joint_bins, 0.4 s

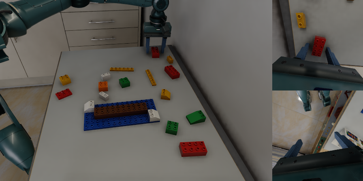R joints 114 17 -68 94 -63 115 -92, 351 -34 285, 0 0 -100, 0 100 0, 110. L joints 46 104 -66 52 109 -82 88, 187 777 28, 0 0 -100, -65 -76 0, 56. Torso joints 256. Base. Camera 691 183 463, -54 52 -66, 68 73 2

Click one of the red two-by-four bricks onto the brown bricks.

128 128 128 128 128 128 128 255 128 128 128 128 128 128 128 50 128 128 128 128
